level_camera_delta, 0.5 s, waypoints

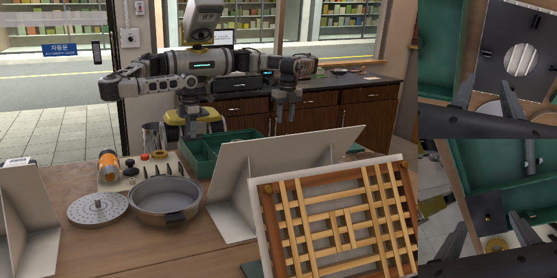R -78 470 1292, 0 100 0, 31 0 -95, 70. L 300 419 1295, 0 100 0, 95 0 30, 40. Base. Camera 564, 0 36 93, 100 1 0

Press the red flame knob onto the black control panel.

R453468486500501500497 B500500500
